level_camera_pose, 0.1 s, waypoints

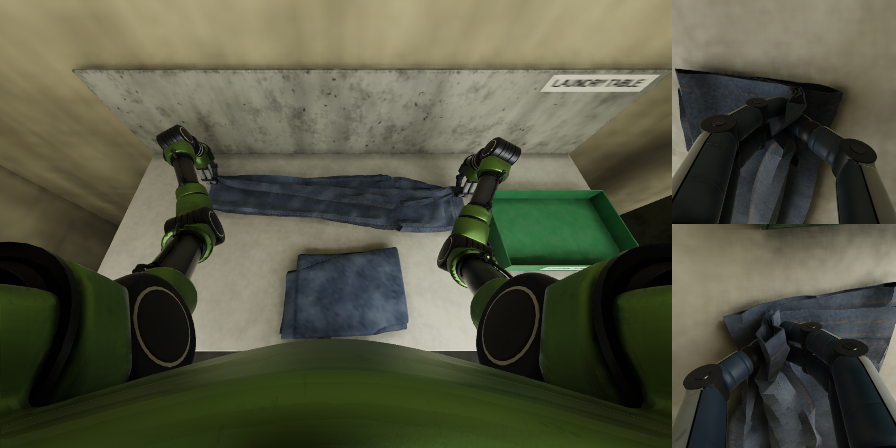R 482 731 506, 0 98 -21, 0 -21 -98, 1, tips 0 -14 145, 12 4 146, -12 4 146. L -493 737 573, 0 98 -18, 0 18 98, 0, tips 0 8 144, 12 -5 147, -12 -5 147. Base. Head 0 63. Camera 775, 0 89 45, 100 0 0
R621683377500598479500479402001t500500500i500500500m500500500 L377684393500598482500518598000t500500500i500500500m500500500 B500500500 E500500

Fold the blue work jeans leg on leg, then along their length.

R621683377500598481500481402000t500524488i500482491m500483491 L377684393500599483500517599000t500478488i500519490m500520489 B499500500
